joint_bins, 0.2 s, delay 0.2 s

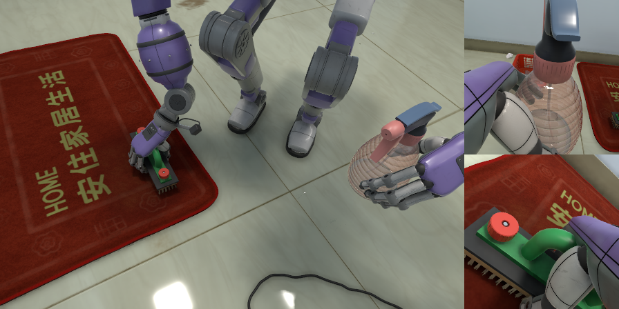R joints 50 27 -76 55 -33 -48 135, 328 -248 22, -5 -1 -100, 85 -53 -3, 46, tips 18 10 124, 22 71 125, 4 71 125, -12 70 122. L joints 75 91 -90 118 21 13 75, 359 249 365, -18 -58 -79, -96 27 2, 81, tips 16 -1 124, 21 -96 125, 4 -97 125, -12 -90 122. Torso joints 4. Base. Camera 761 121 775, -59 -19 -78, -42 91 9

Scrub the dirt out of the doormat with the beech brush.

139 131 129 119 136 143 122 81 128 128 128 128 128 128 128 128 128 128 128 128 128 128 128 128 128 128 128 175 128 128 128 128 128 128 128 128 128 128 128 128 128 128 128 128
